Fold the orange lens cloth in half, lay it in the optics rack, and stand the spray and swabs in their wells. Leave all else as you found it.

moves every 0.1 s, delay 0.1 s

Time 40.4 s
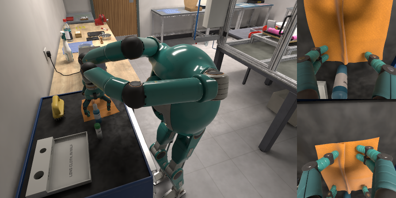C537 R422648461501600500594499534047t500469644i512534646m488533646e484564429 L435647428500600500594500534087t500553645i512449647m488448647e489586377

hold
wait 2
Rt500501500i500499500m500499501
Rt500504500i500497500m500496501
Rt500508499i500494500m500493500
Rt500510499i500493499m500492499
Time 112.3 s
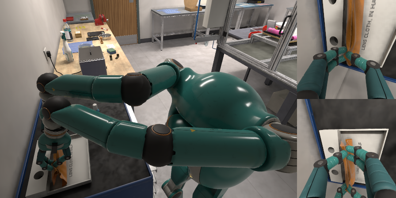C537 R408631373482598494592519533000t500494644i512506646m488506646e490567357 L418631340469595488589533531000t500506643i512493645m488493645e505579318

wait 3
L500500500
hold
R501499500 L501500501
R503497501500500499500 L503498501501500500500
R504496502 L505497502501500499500
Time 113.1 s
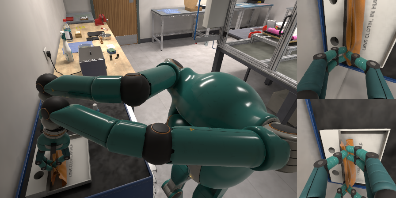C537 R408632373482598493593519533000t500494644i512506646m488506646e490567357 L418631340469595488589533531000t500506643i512493645m488493645e505580319

R504496502 L505497502
R505496502e503494500 L506497503501500498500
R505496502 L506497502501500498500
R505497502 L506498502501500498500
R504497502500500499500 L505498502501500498500
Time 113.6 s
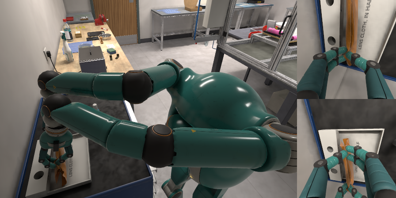C537 R410630374483598493593518533000t500494644i512506646m488506646e491565357 L421630342472595490590530532000t500506643i512493645m488493645e505578316

R504498501 L505499502501500498500
R504499501 L504500502501500498500
R503501501501500499500 L503501501501500498500
R502503501501500498500 L503503501501500497500
R501506501501500498500 L502506501501500497500
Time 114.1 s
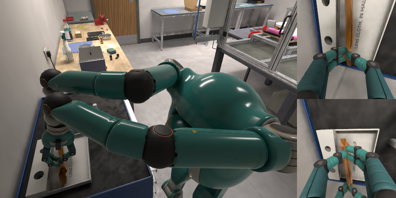C537 R412629375484599494593517533000t500494644i512506646m488506646e493564357 L424629342475597492591526532000t500506643i512493645m488493645e506578316

R501508501501500498500 L501509501501500498500
R501509500501500497500 L501510500501500498500
R501510500501500497500 L502509500500500498500
R502509501501500498500 L502508501500500497500
R503508501501500497500 L503508502501500497500
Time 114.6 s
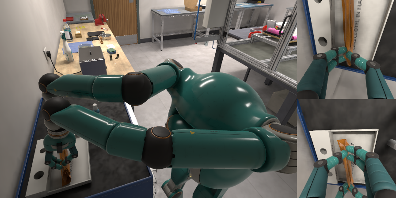C537 R413633375489599496594512533000t500494644i512506646m488506646e491567357 L425634343480598493592521533000t500506643i512493645m488493645e505580317

R504507502501500497500 L504508502502500497500
R505507502501500497500 L505507501501500497500
R506507502501500497500 L506506501501500497500
R506506502501500497500 L506505502501500497500
R506506502501500497500 L505505502501500497500
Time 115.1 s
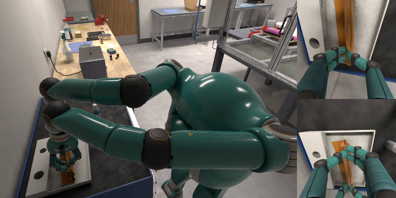C537 R416637376494600498594506533000t500494644i512506646m488506646e490568356 L427638344485599495593515533000t500506643i512493645m488493645e505583318

R505505502501500497500 L505506502501500497500
R505505502501500497500 L505506501501500497500
R504505501501500498500 L504505501501500498500
R504505501501500498500 L504504502501500498500
R504504501501500498500 L504504501501500498500
